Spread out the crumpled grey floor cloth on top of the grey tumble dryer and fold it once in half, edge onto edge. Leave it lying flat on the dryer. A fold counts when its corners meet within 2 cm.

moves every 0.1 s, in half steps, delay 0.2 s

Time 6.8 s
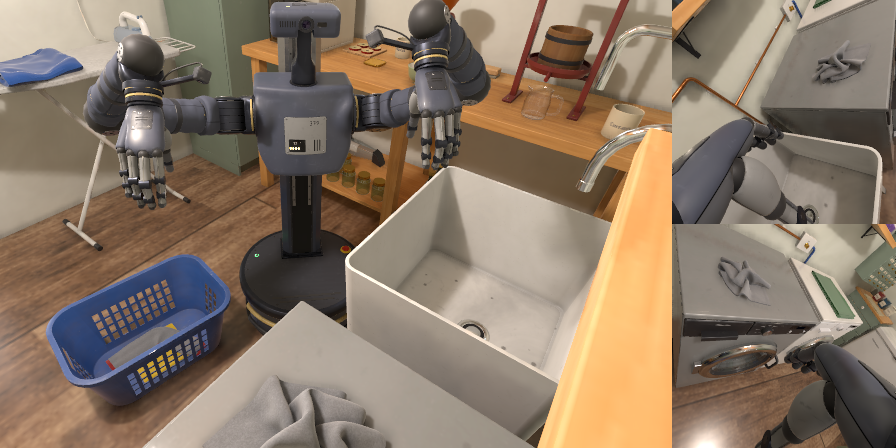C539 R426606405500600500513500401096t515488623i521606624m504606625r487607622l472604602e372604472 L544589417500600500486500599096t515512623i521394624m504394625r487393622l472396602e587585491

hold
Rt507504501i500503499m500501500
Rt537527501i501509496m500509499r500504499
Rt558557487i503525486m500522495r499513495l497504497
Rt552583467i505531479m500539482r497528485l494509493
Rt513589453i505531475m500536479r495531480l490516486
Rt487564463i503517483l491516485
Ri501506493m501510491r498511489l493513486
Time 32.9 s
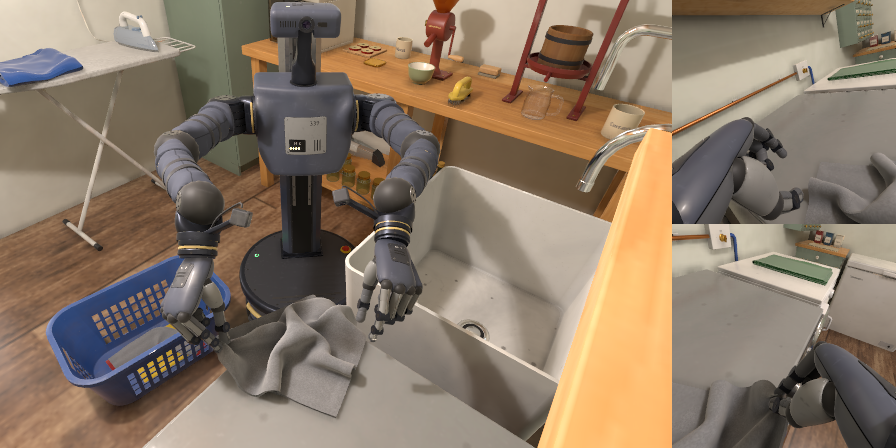C539 R459638342539588474451496413000t517535625i517551625m506545563r490543556l478541551e418614447 L516632345470583453478542588026t515482624i515425625m506456574r490460566l479461559e555617463

R500500500 L436534466474508484500
L450542472477504489500
L467544479481502493500
L482542487484502496500
L491540495488500498500
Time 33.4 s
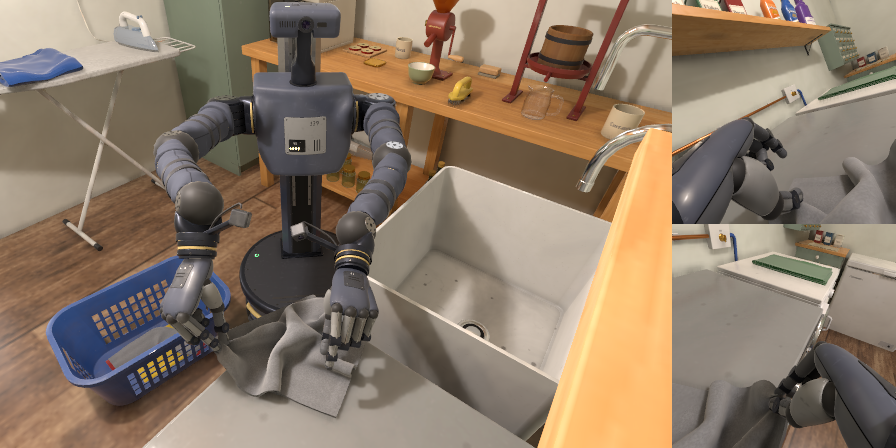C539 R459638342539588474451497413000t517535625i517551625m506545563r490543556l478541551e418614447 L501641337477575438489562578026t515482624i515425625m506456574r490460566l479461559e538625461

L496536499
L505522509504496501500
L513508518512494502500e540488500
L516496515512496502500t498504501
L515486506510498501500t498506501
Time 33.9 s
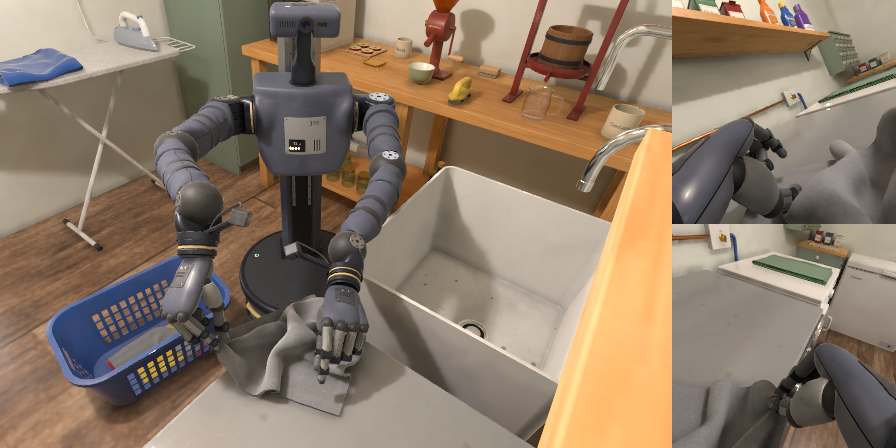C539 R459638342539588474451497413000t517535625i517551625m506545563r490543556l478541551e418614447 L501648338479574436488563577022t516477624i515425625m506456574r490460566l479461559e541628461

L511488496508498501500
L510496489t498504500
L509510491502498500500t499501500
L512518498504492503500t500499500
L518514505509486507500
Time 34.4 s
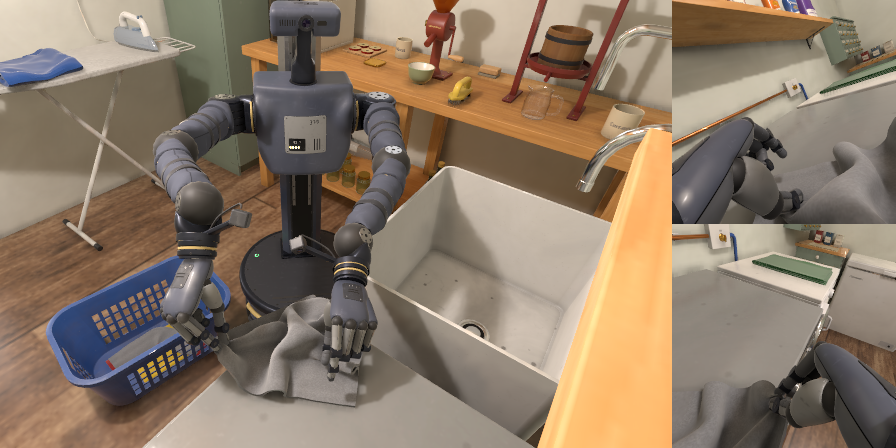C539 R459638342539588474451497413000t517535625i517551625m506545563r490543556l478541551e418613447 L504647337479577440486558580027t515483625i515425625m506456574r490460566l479461559e540626461

L523512511515480510500
L526510514517476511500t498503500
L526508518518476513500t497505500
L528508518516476513500t496507500
L528508518516476515500t496508500
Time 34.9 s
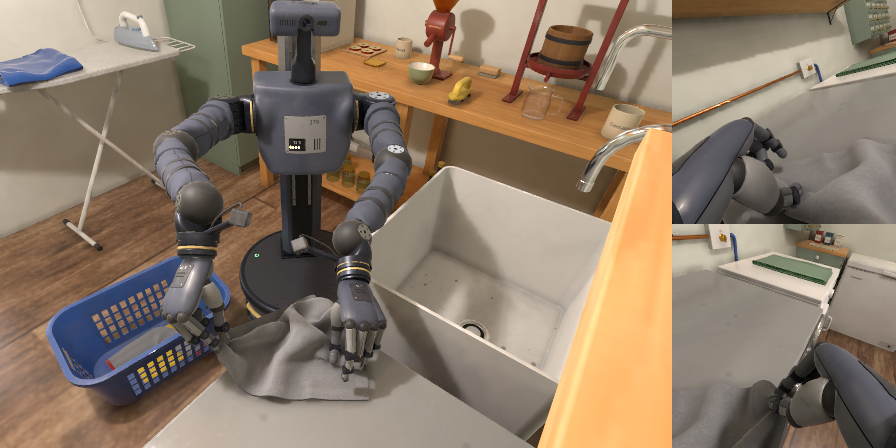C539 R459638342539588474451496413000t517535625i517551625m506545563r490543556l478541551e417613447 L509649341481582447467546582021t517477624i515425625m506456574r490460566l479461559e542625461

R504504499 L527508520514476514500t496508500
R506508499 L527508520514476514500t495508501
R509512497 L528508518514476516500t495508501e512488504
R510512498 L526510518512476516500t495508501
R510510498 L522510515510480512500t494507500
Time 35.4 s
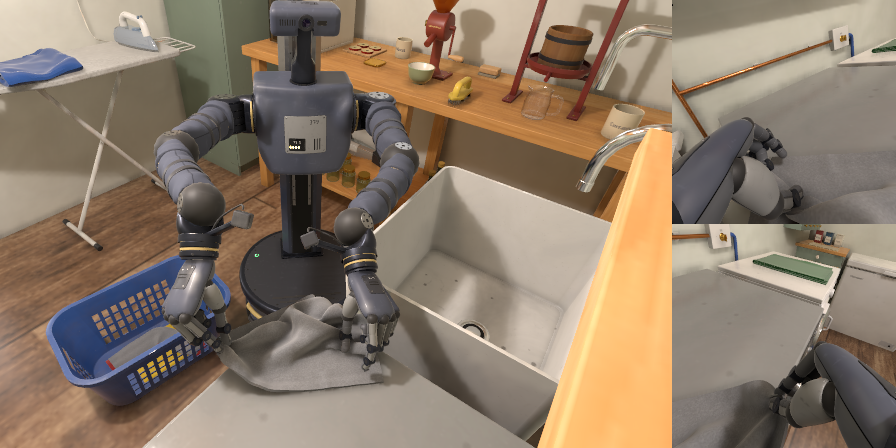C539 R460640342539588474451496413000t517535625i517551625m506545563r490543556l478541551e418614447 L516649346480586453444529577025t517481624i515425625m506456574r490460566l479461559e546622461

R508506499 L516510513507486507500
L511510508503492505500
R500502498 Lt493505500
Lt493504500
L500508498t493503500
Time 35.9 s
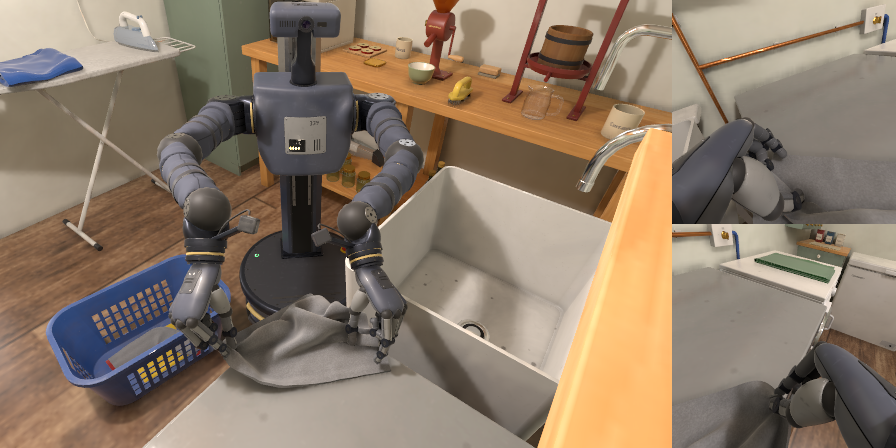C539 R462641341539588474451496413000t517535625i517551625m506545563r490543556l478541551e420615447 L520650349479587455433521572028t516484624i515425625m506456574r490460566l479461559e548621461

hold
Lt493502500
hold
L504498501501494504500
L506488499500488510500t494502500
L509488497499480518500
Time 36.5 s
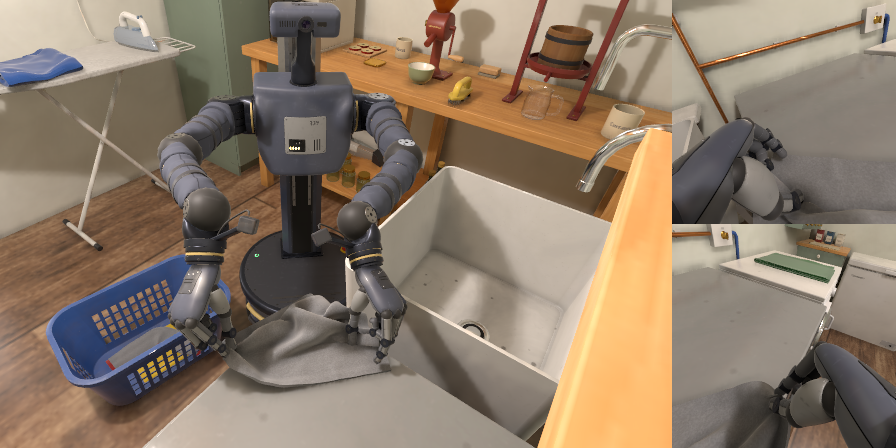C539 R462641341539588474451496413000t517535625i517551625m506545563r490543556l478541551e420615447 L519650349478587455433520572027t515483625i515425625m506456574r490460566l479461559e547621461

L511492496499476522500t499500500
L511498494499476522500t503498500
L511508492499480520500t505497500
L507520493500486514500
L505528495
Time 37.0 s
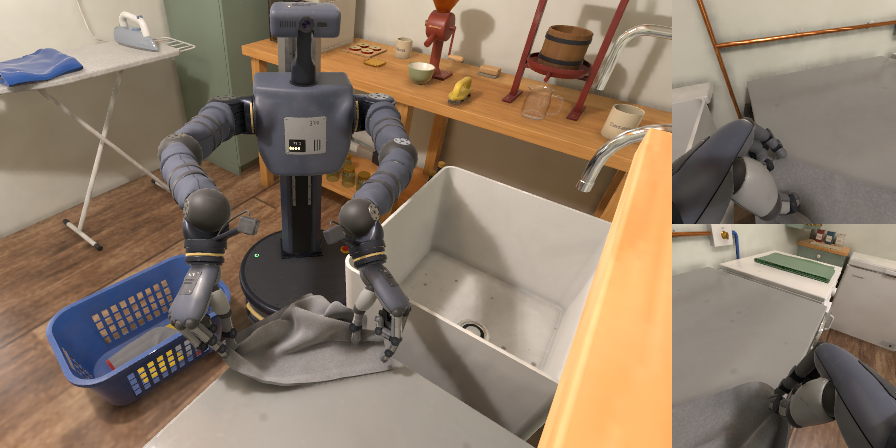C539 R462641341539588474451496413000t517535625i517551625m506545563r490543556l478541551e420615447 L522648347472582451418507557028t511484625i515425625m506456574r490460566l479461559e542621461

L502520498500498502500
L500506500
hold
hold
Lt499495500i500505500
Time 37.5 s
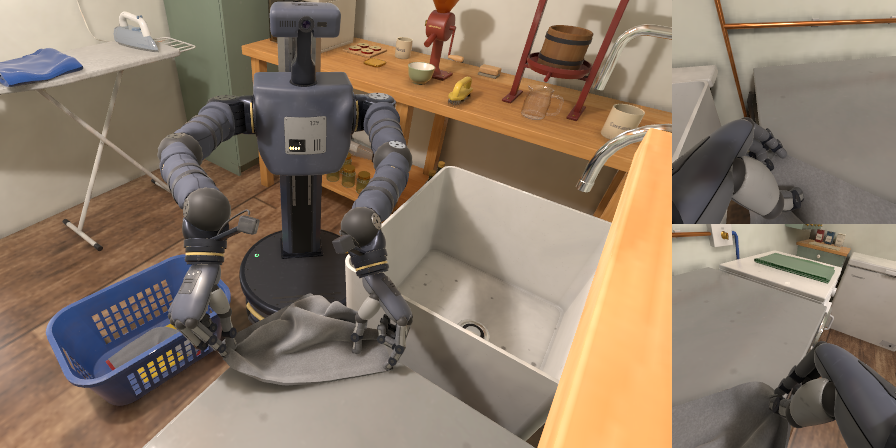C539 R462641341539588474451496413000t517535625i517551625m506545563r490543556l478541551e420615447 L523652346470581449415502553026t516482624i515425625m506456574r490460566l479461559e541622461

hold
Li500505500
Lt499495500i500506500
Li500506500
Lt498495500i500506500
Lt498495500i500506500
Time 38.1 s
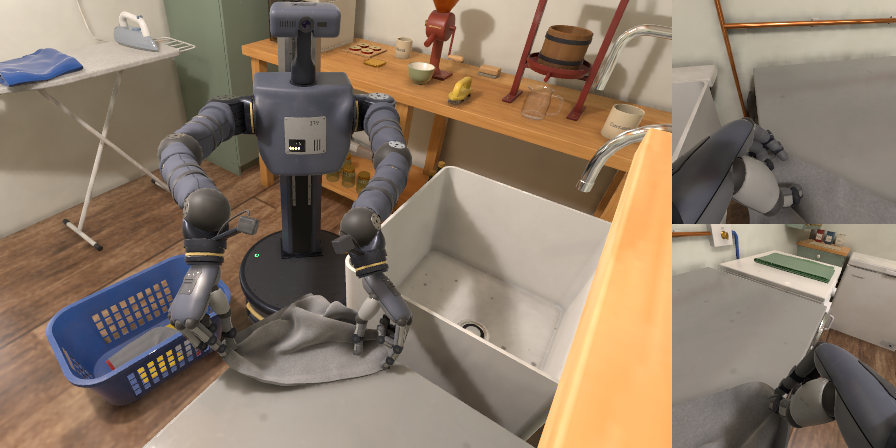C539 R462641341539588474451496413000t517535625i517551625m506545563r490543556l478541551e420615447 L522652346470581449416502553018t517477625i515431626m506456574r490460566l479461559e541623461

Lt498495500i500506500
Lt498494500i500506500
Lt498494500i500507500
Lt498494500i501507500
Lt498493499i501507499
